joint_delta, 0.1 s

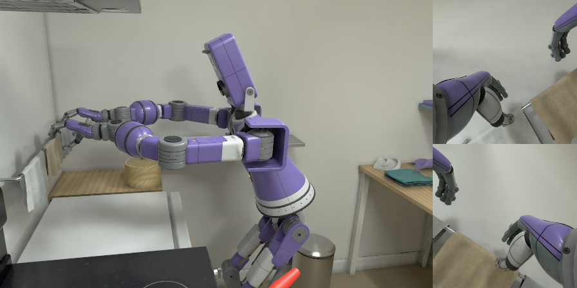R joints 116 37 -89 76 11 -32 80, 782 -158 341, 76 9 -64, 64 8 77, 40, tips 15 20 124, 21 74 125, 4 75 125, -12 75 122. L joints 115 20 -87 73 7 -49 82, 772 30 339, 76 -6 -65, -64 5 -76, 39, tips 15 -20 124, 21 -74 125, 4 -74 125, -12 -75 122. Torso joints 447. Base. Camera 375 1354 724, -13 -95 -29, -99 13 2

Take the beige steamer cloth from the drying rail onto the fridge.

R500502500501500501500501t500500500i500500500m500499500r500500500 L501499500500500499500499t500500500i500500500m500501500r500500500 B507471503
